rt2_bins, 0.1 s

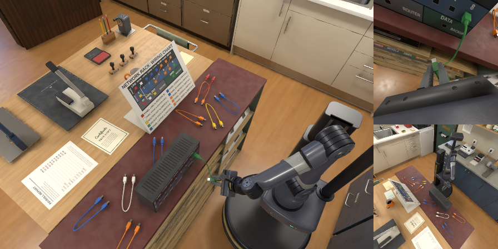R 272 -332 886, -3 -72 -69, -80 -39 45, 15. Base. Camera 738 -172 2005, -48 -32 -82, -57 82 0

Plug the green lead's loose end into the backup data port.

0 129 127 133 127 118 120 254 128 128 128
